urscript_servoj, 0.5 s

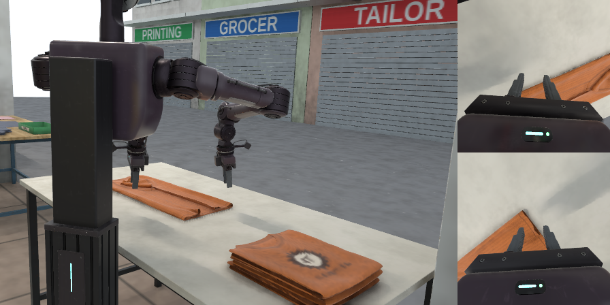R joints 70 58 -87 104 -76 -23 16, 465 -281 121, 14 -8 -99, -89 -45 -9, 40. L joints 99 1 -122 121 -70 -14 151, 301 42 127, 17 14 -98, 82 53 22, 40. Torso joints 820. Base. Camera -1085 -621 524, 96 21 -18, 22 -97 5
servoj([1.2165, 1.0104, -1.5129, 1.8087, -1.3210, -0.3950, 0.2858]) # right
rq_move(163) # right
servoj([1.7255, 0.0260, -2.1293, 2.1201, -1.2151, -0.2365, 2.6295]) # left
rq_move(163) # left
set_torso([0.820])
set_base([0.000, 0.000, 0.0000])

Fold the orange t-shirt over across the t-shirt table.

servoj([1.2062, 0.9485, -1.5633, 1.7522, -1.2584, -0.4755, 0.0582]) # right
servoj([1.6221, -0.1003, -2.0896, 1.8809, -1.1505, -0.2433, 2.7138]) # left
set_torso([0.818])
set_base([0.000, 0.000, 0.0002])
